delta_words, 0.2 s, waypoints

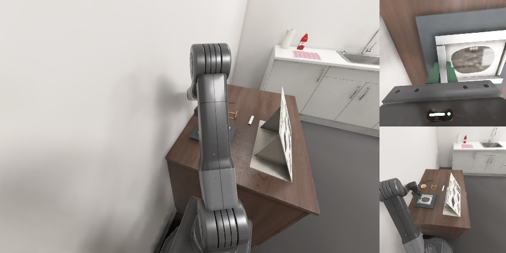R 84 612 687, 0 100 0, 91 0 -42, 16. Base. Head 22 42. Camera 660, 0 67 74, 100 0 0

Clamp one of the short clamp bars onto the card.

R right 1 down 3 tipaway 0 close 16 B500500500
